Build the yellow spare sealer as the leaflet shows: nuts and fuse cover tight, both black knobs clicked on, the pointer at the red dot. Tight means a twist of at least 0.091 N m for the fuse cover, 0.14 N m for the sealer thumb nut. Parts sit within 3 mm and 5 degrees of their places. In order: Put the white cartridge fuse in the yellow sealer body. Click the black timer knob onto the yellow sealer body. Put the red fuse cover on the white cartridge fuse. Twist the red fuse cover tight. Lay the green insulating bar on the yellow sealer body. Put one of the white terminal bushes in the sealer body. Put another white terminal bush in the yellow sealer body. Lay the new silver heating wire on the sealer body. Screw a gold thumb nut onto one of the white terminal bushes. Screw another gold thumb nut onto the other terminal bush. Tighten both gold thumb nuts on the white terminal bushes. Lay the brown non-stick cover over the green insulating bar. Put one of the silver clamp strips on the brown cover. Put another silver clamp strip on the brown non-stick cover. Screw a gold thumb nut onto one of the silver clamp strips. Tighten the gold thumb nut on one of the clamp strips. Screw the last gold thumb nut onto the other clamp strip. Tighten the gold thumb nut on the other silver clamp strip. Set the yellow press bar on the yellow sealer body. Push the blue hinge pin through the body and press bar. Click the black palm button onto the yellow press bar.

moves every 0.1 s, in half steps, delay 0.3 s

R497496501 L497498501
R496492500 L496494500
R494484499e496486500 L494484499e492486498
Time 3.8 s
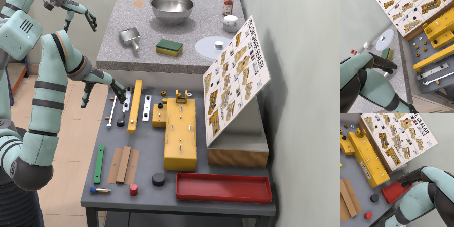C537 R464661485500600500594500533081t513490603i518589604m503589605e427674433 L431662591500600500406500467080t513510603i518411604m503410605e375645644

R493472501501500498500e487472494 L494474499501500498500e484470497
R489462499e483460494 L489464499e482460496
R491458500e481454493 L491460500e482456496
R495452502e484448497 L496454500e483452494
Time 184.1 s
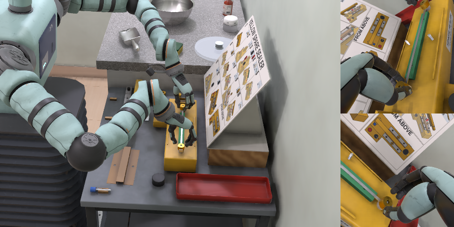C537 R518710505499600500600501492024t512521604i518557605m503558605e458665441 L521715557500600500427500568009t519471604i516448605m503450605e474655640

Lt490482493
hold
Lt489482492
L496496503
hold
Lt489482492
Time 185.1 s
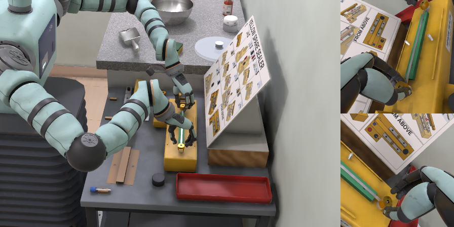C537 R518710505499600500600501492024t512521604i518557605m503558605e458665441 L521715557500600500427500568010t517472604i516448605m502450605e474655640

Lt500501500i499498500m500499500
Lt499502500i499498500m500498500
Lt499502500i500498500m500498500
Lt499505500i500496499m500494499
Lt497506500m500494499
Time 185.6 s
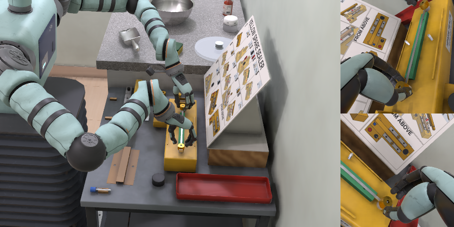C537 R518710505499600500600501492024t512521604i518557605m503558605e458665441 L521714558500600500427500568013t518473604i516446606m502448606e474655640

Lt496504501i501498500m501496500
Lm501499500
hold
L497488501t499499500i501501500
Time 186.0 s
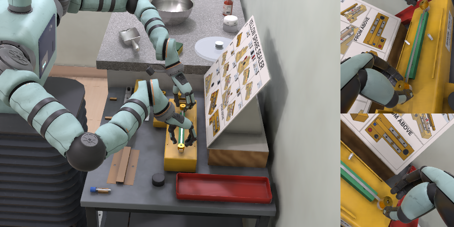C537 R518710505499600500600501492024t512521604i518557605m503558605e458665441 L521714558500600500427500568022t517477604i516442605m502443605e474655640

L497478501
L498476499
L498480499t499500500
L497486501
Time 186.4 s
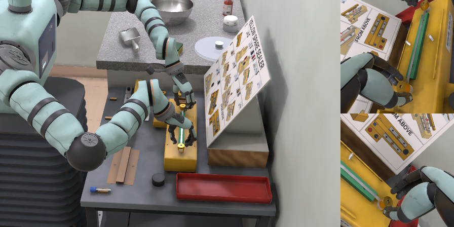C537 R518710505499600500600501492024t512521604i518557605m503558605e458665441 L521713558500600500427500568025t514479605i517442605m503442605e474655640

hold
hold
hold
hold
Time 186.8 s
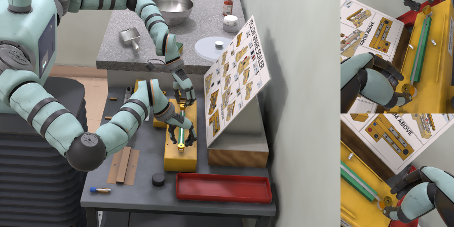C537 R518710505499600500600501492024t512521604i518557605m503558605e458665441 L521710558500600500427500568024t513479605i518442605m503442605e475652641

hold
Rt500497501i499504501m500498499
Rt500488502i498514502m501487490
Rt500477501i496524500m501479474
Rt501474499i496526497m501484468
Rt501479497m501493473
Rm501499482
Ri499503499
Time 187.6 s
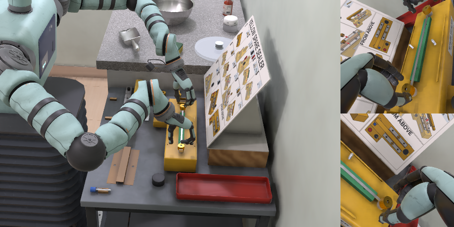C537 R518710505499600500600501492040t512506606i515576607m504540587e458665441 L521710558500600500427500568024t513479605i518442605m503442605e475652641

hold
hold
hold
hold
